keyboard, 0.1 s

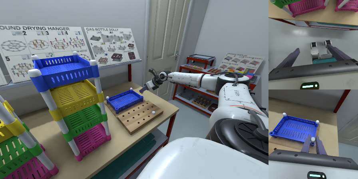R 65 412 698, -49 71 51, 72 1 69, 22. L -237 298 -47, 0 100 0, 63 0 77, 128. Base. Head -51 30. Camera 529, 0 50 87, 100 0 0

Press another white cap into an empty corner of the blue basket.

R> a1 f7 e1 x22
